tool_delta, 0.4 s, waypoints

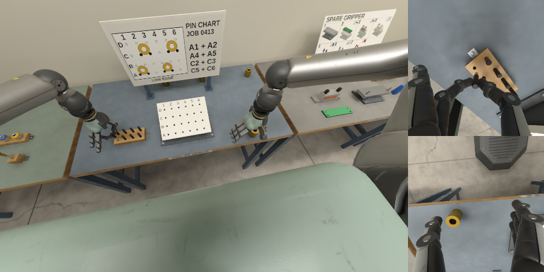R 210 569 329, 0 100 0, -98 0 -20, 126, tips 0 -75 145, 23 74 147, 0 74 147, -23 74 147. L -455 601 344, 0 100 1, 54 -1 84, 6, tips 0 12 144, 23 -93 137, 0 -12 146, -23 -93 137. Base. Camera 1514, 0 87 49, 100 0 0

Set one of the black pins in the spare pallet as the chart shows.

R500499500t500500500i500500500m500500500r500500500 L442538440501499500494t500487494i500503502m500520490r500503502 B500500500
